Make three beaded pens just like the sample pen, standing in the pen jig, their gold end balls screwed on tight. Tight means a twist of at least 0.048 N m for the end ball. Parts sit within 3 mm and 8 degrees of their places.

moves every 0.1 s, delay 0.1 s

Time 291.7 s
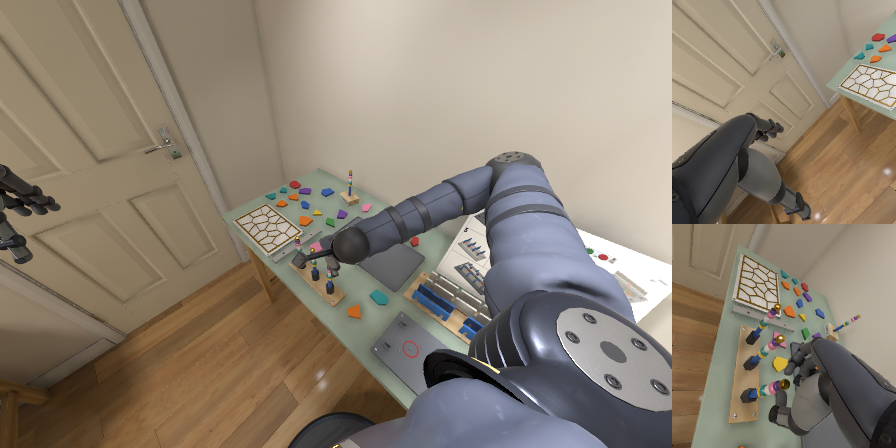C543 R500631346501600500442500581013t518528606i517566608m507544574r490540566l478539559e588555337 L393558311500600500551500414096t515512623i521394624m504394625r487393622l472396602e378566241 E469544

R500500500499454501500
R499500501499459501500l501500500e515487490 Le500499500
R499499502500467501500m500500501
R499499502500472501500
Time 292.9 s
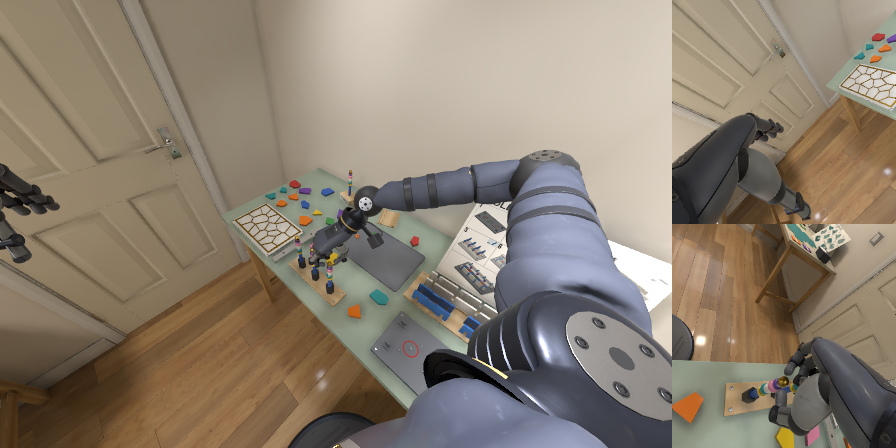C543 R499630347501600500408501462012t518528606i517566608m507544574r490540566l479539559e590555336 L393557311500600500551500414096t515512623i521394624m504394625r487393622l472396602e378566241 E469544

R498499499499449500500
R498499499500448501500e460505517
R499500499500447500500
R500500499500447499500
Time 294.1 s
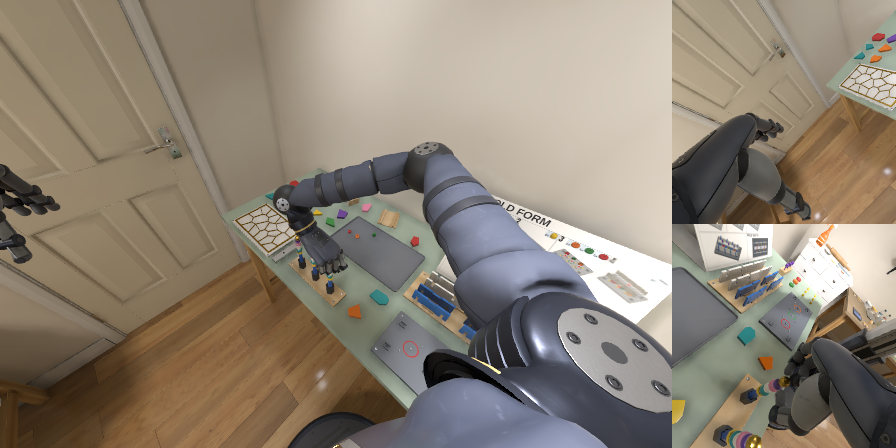C543 R499630345500600499585499447012t518528606i517566608m507544574r490540566l479539559e547554347 L394558311500600500551500414096t515512623i521394624m504394625r487393622l472396602e378566241 E469544

hold
R501500500501500500500
hold
hold
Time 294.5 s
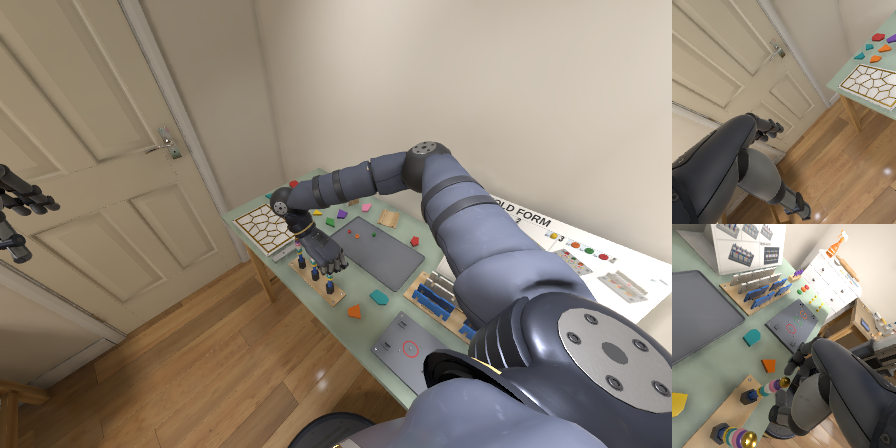C543 R499630345500600500585500448012t518528606i517566608m507544574r490540566l479539559e547554347 L393558311500600500551500414096t515512623i521394624m504394625r487393622l472396602e378566241 E469544

R501500499
R502500499
hold
hold
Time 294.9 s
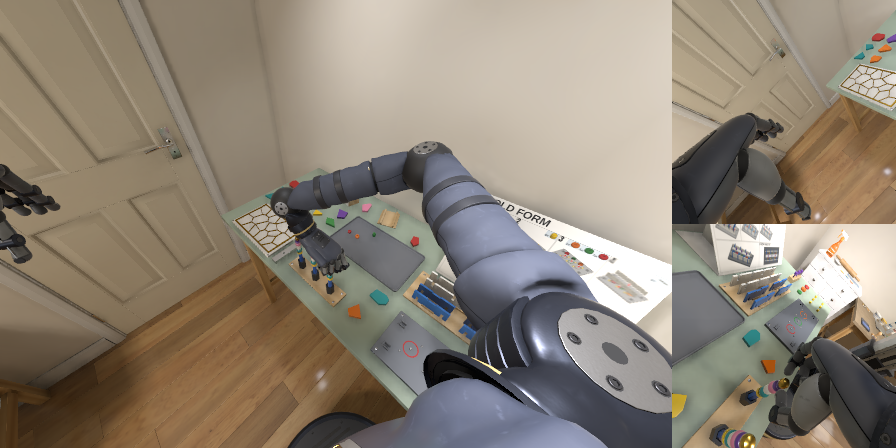C543 R500630345500600500585500448012t518528606i517566608m507544574r490540566l479539559e547554347 L393558311500600500551500414096t515512623i521394624m504394625r487393622l472396602e378566241 E469544

hold
R500500499t500505500i501495500
hold
Ri501495500
Rt500502500i501495500
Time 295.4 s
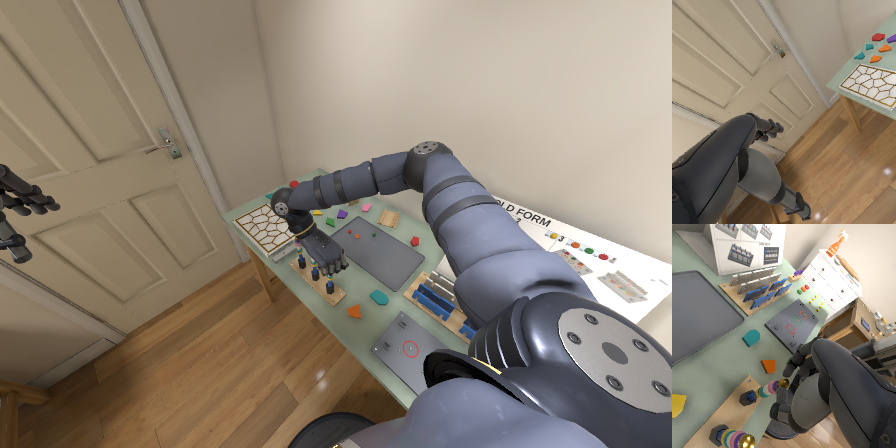C543 R500630345500600500585500448006t518532606i518561608m507544574r490540566l479539559e547554347 L393558311500600500551500414096t515512623i521394624m504394625r487393622l472396602e378566241 E469544

Ri500495500
R500500500i500499499
Rt500500499i500498498m500500499r500501499
Rt500502498i500497498m500500497r500500497l500500497
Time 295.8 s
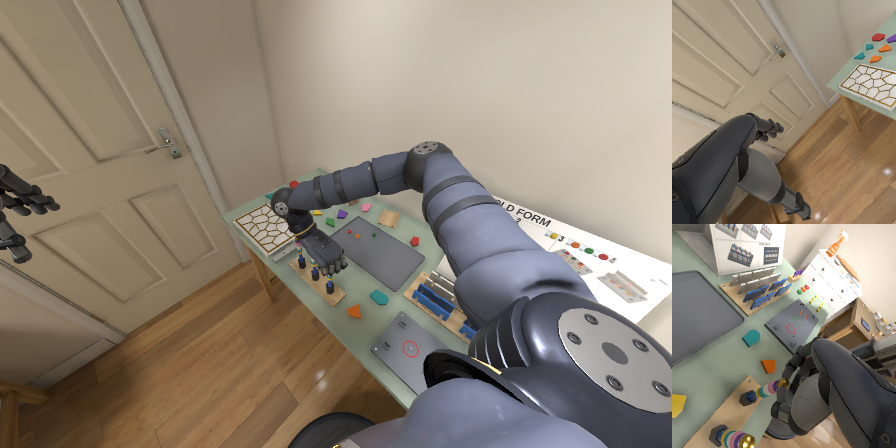C543 R500630345500600500585500448004t518532606i518559608m507544574r490540566l479539559e547554347 L393558311500600500551500414096t515512623i521394624m504394625r487393622l472396602e378566241 E469544

hold
R499500501t500503499i501496499m500500497r500500497
R498500502500505500500t500503499m500500497r500500497l500500498
R498500501500524500500m500500497l501501498e508502500
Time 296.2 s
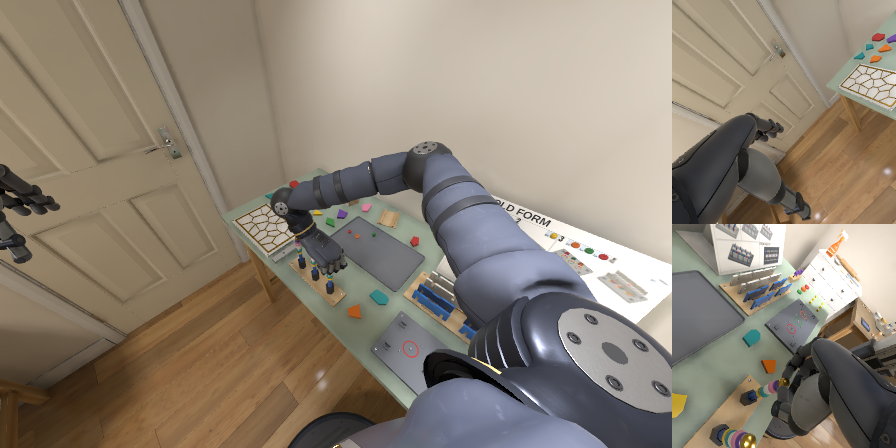C543 R499630345501600500584500446003t518533606i519558608m507544570r491540562l479539556e547555347 L393558311500600500551500414096t515512623i521394624m504394625r487393622l472396602e378566241 E469544

R499500501500543500500m500500497r500500497l501501498
R500500502500551500500i500496498m500500497l500501498e527504499
R500500501500552501500
R500500501500553501500m500500497r499501498l500501498e539503496
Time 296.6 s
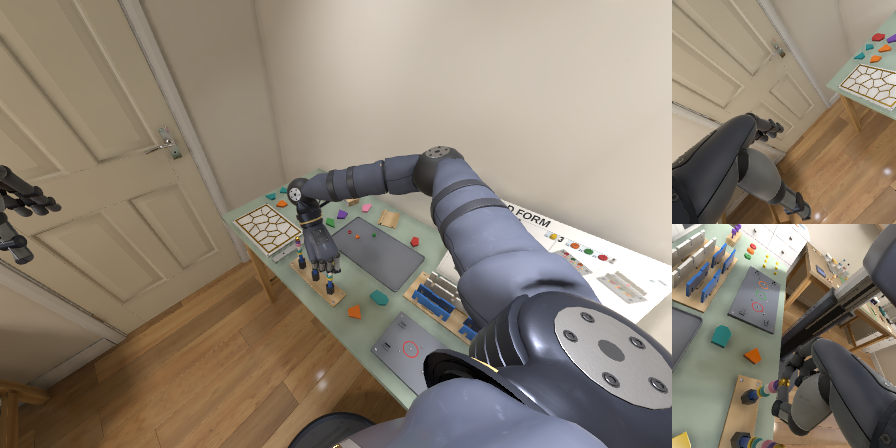C543 R499631345501600500530500405003t518534606i518558608m507544566r491540559l479541554e557557346 L393558311500600500551500414096t515512623i521394624m504394625r487393622l472396602e378567240 E469544

R500500501500553500500
R500500501500553500500e544499491
R501500501500553501500m500501500r500502499
R501500501500553501500
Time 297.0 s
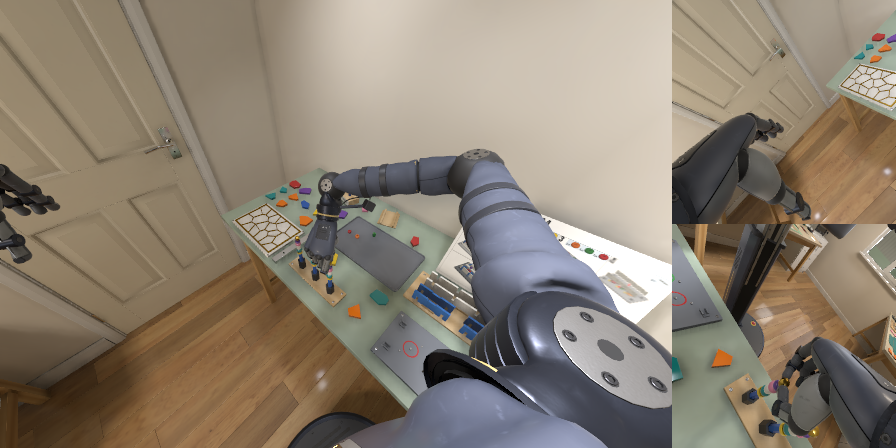C543 R499631346501600500454500411003t518534606i518558608m507544564r490541558l479541552e575557343 L394558311500600500551500414096t515512623i521394624m504394625r487393622l472396602e378566240 E469544

R502500501500552501500e544494483
R502500501501551501500
R501500500501549501500e531486484 Le500501500
R501500499500541501500
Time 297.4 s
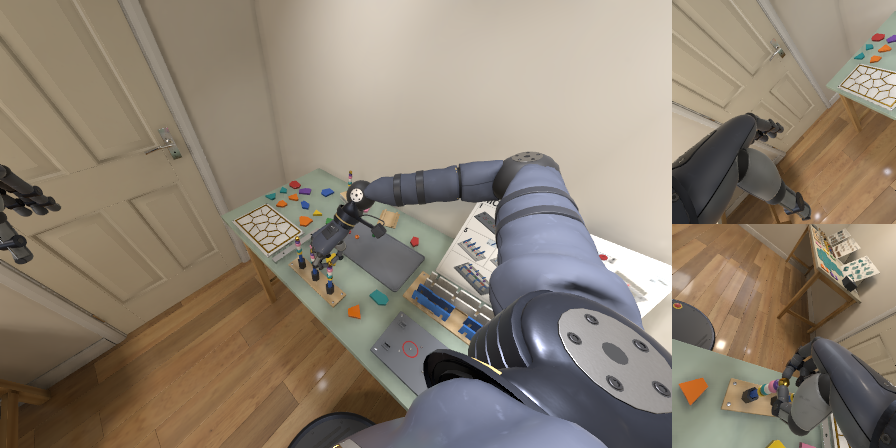C543 R499631347501600499403500475003t518534606i518558608m507545565r490542557l479541552e590553336 L393558311500600500551500414096t515512623i521394624m504394625r487393622l472396602e378566241 E469544

R501500499500532501500
R500500500501527500500e508487495
R500500500500526500500
R500500499500526500500
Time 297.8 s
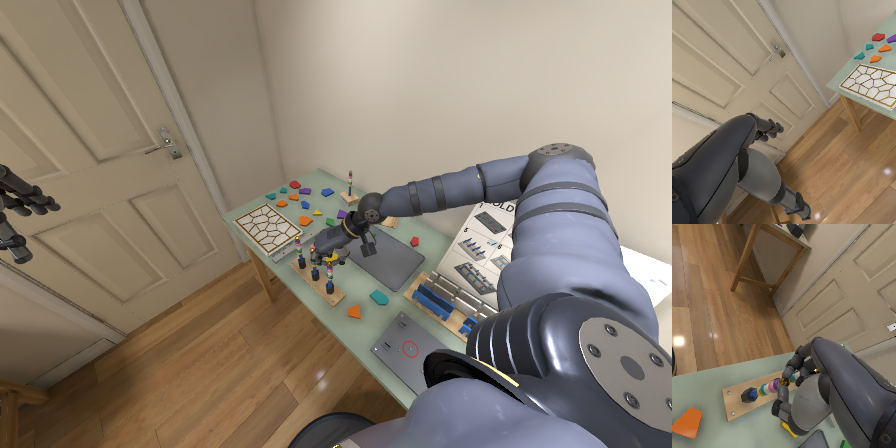C543 R499631347500600500401500510003t518534606i518558608m507545565r490542557l479541552e594549333 L393558311500600500551500414096t515512623i521394624m504394625r487393622l472396602e378566241 E469544

R501500499500526500500
R501500499500526500500
R501500500500528500500
R501500500500534500500e494510504
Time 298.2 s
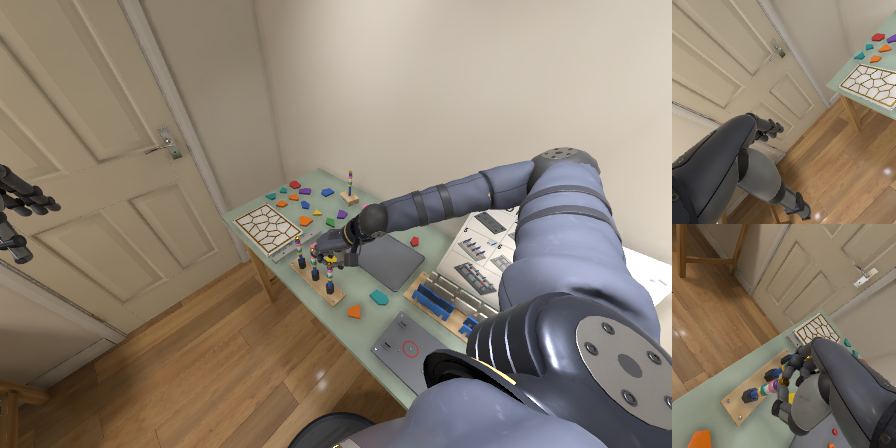C543 R500631346500600499415500553003t518534606i518558608m507545565r490542557l479541552e596552332 L393558311500600500551500414096t515512623i521394624m504394625r487393622l472396602e378566241 E469544

R501500500501540500500
R500500500501546500500
R500500499500550500500e462510520
R500500499500552500500
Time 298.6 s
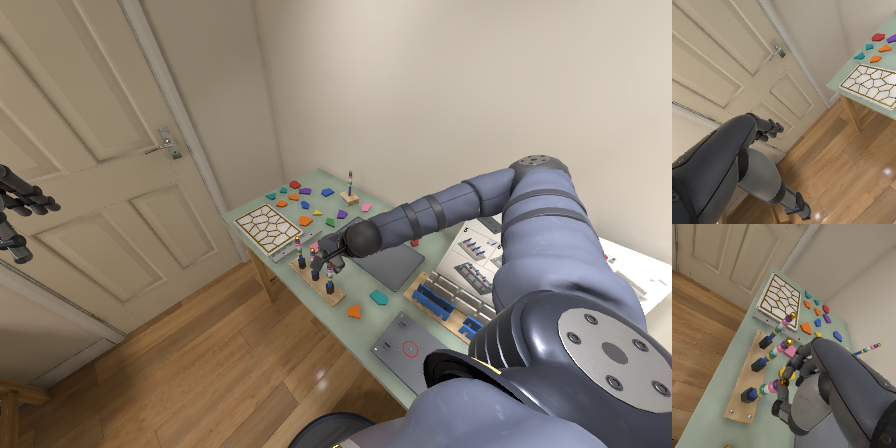C543 R500631346499600500459500591003t518534606i518558608m507545565r490542557l479541552e586557338 L393558311500600500551500414096t515512623i521394624m504394625r487393622l472396602e378566241 E469544

R500500499500553499500e447509521
R499500498500553499500
R499500498500553499500
R500501498499553499500e453510507
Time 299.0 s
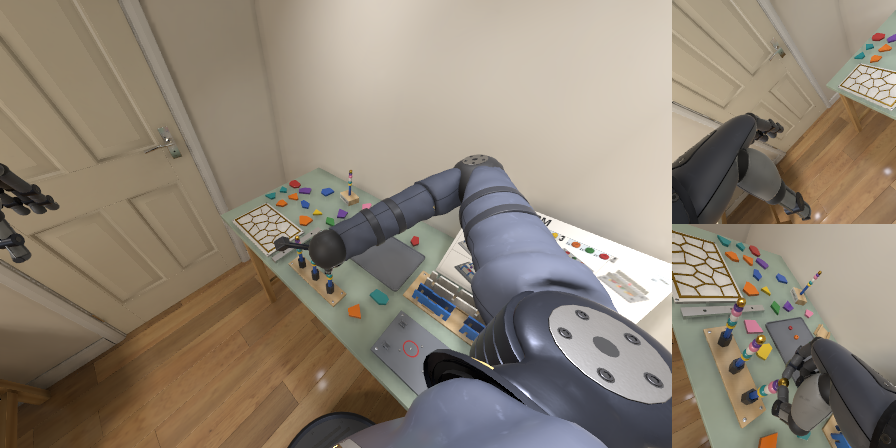C543 R500630346498600501536500593003t518534606i518558608m507545565r490542557l479541552e566562345 L393557311500600500551500414096t515512623i521394624m504394625r487393622l472396602e378566241 E469544

R500501498499553499500e454492506
R499500498500540498500e466484505
R499500499500519498500
hold
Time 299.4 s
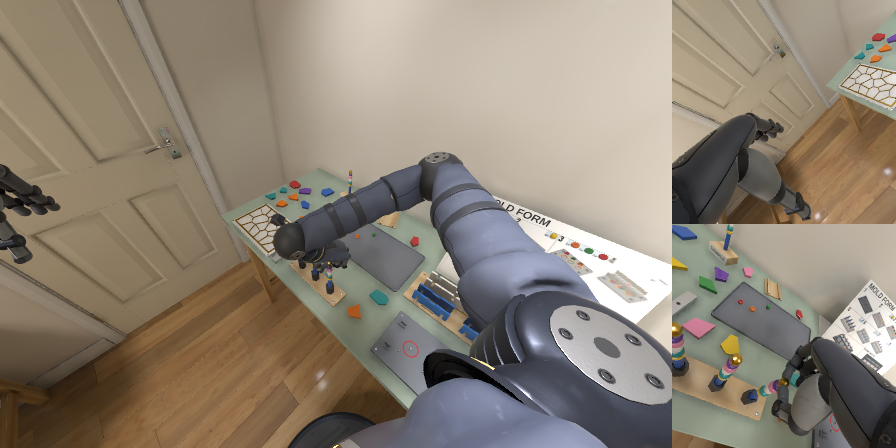C543 R500630346500600501579499561003t518534606i518558608m507545565r490542557l479541552e553559347 L394557311500600500551500414096t515512623i521394624m504394625r487393622l472396602e378566241 E469544

R501500500499500500500
hold
hold
R499499500t500501499i500498499e498495500
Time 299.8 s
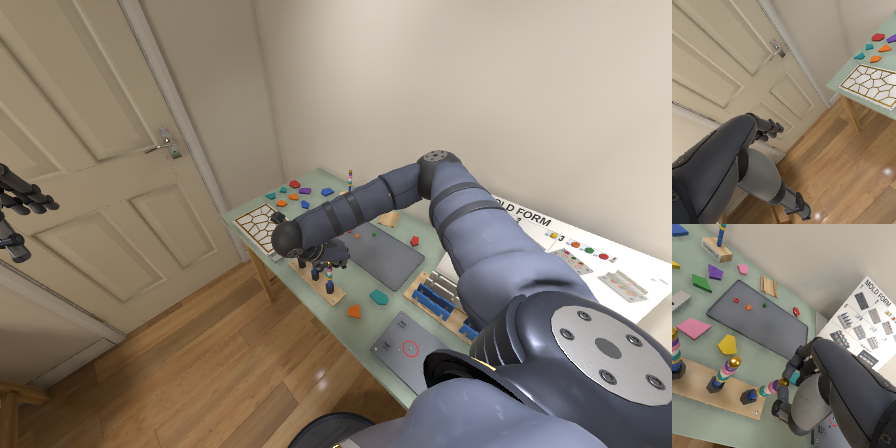C543 R500630346500600501579499561003t518534606i518558608m507545565r490542557l479541552e553559347 L393557311500600500551500414096t515512623i521394624m504394625r487393622l472396602e378566241 E469544

R500499500t501500500i500499500e496492500
Rt500498500i500501500e496492500
R501501499500496500500t500497501i500503500e499491501
R500501500500478500500t500496500i500504499e507489500
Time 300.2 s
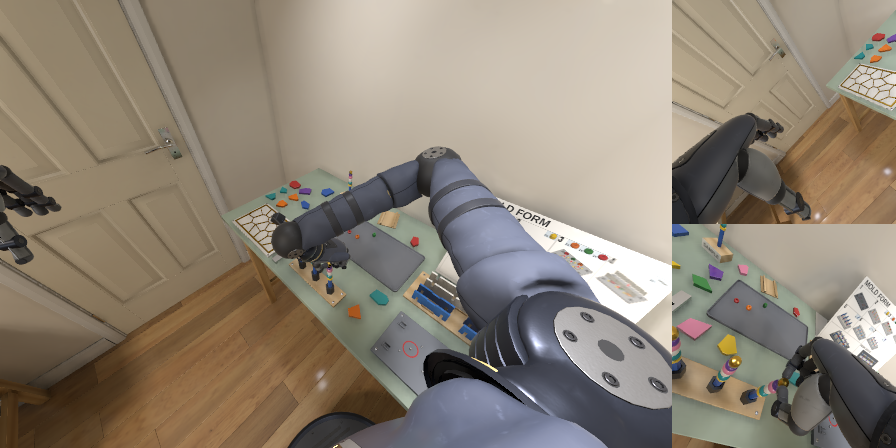C543 R500631346500600501575499566007t518531607i518560608m507545565r490542557l479541552e552555347 L393558311500600500551500414096t515512623i521394624m504394625r487393622l472396602e378566241 E469544

R500501501499459500500t499495500i499507500m500499502r500500502l500499502
R501499501500450500500t499497500i499505500m500499505r500500503
R502500501500448501500t500499500m500500506r500500504l500498505
R501500501500447501500m499500506r500498506
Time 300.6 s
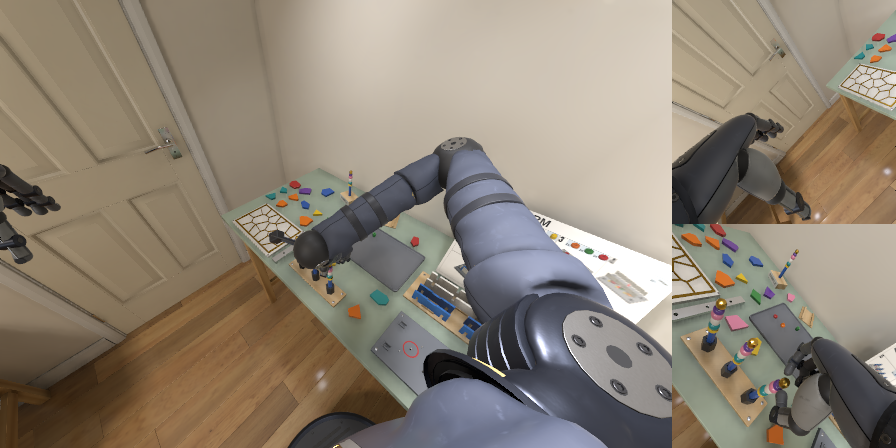C543 R500631346500600500522500598013t517528606i517566608m507544569r490542560l479540555e565551345 L393558311500600500551500414096t515512623i521394624m504394625r487393622l472396602e378566241 E469544

R500500501500447500500m499500504r500498504l500499504
R499500500500447500500m500499503r500499503e556500481
R499499501500448501500r500500502e553504477
R500499501500450501500m500500501l501500501
